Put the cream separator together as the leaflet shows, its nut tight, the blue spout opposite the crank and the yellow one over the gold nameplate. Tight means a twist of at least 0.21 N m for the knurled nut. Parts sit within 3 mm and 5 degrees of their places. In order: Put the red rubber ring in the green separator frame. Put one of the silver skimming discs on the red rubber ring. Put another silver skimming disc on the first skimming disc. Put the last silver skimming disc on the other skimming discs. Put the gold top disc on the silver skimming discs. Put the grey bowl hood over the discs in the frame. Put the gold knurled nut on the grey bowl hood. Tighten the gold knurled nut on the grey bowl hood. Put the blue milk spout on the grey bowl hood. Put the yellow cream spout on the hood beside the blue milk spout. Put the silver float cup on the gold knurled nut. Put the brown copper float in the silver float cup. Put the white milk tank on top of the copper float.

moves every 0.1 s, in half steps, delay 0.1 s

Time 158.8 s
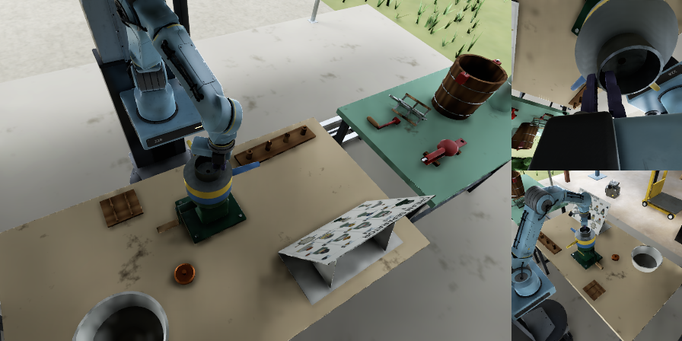C553 R491674378500600500401500515012e440591434

R492458483500496500514
R484476463500492500500
R477500440500486500500
R468526417502480500500
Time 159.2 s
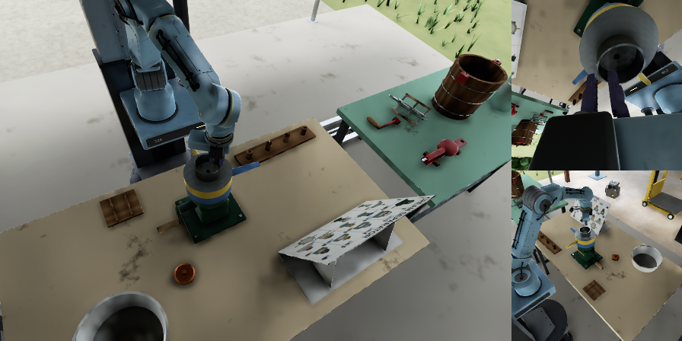C553 R488667372500600500401500510025e439592431

R463544404500478500500
R462558400500476500500
R462566400500476500500
R462576402500478500500
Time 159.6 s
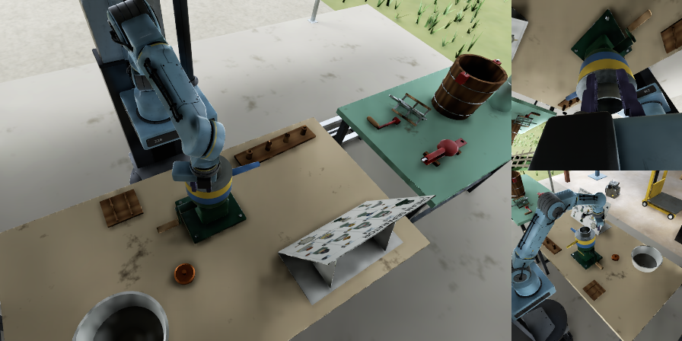C553 R480677352500600501400500493026e437604414

R465580412498480498500
R469592421498482498500
R473602434498484500500e490578437
R482612453498488500500
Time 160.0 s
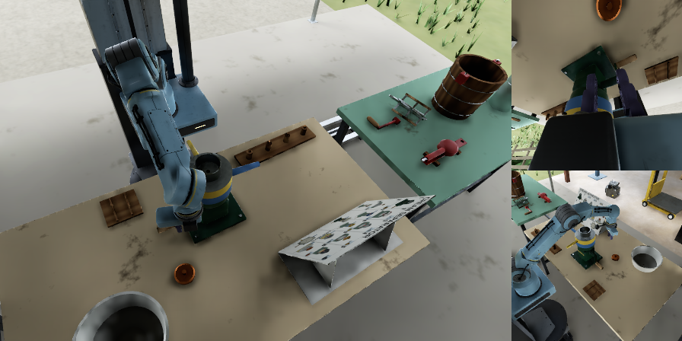C553 R472696333500600500402500478026e435620400

R484618465498492500500
R488616472500494500500
R493604477500494500500
R495580485
